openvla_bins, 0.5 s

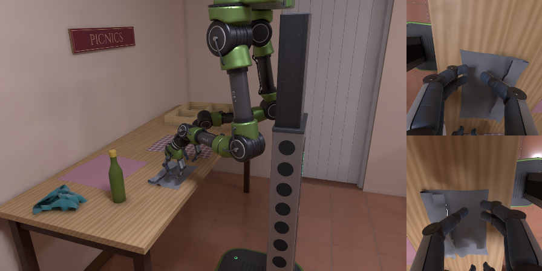R -67 118 1630, -4 93 37, 93 16 -32, 20, tips 0 -19 146, 12 18 146, -12 18 146. L -139 183 1456, -3 93 36, -94 -16 32, 21, tips 0 20 145, 12 -18 147, -12 -18 147. Base. Camera 726, -3 -94 -34

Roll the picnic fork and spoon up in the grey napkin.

135 144 129 124 132 117 43 128 128 128 128 128 128 128 128 128 134 144 132 125 132 118 44 128 128 128 128 128 128 128 128 128 128 128 128
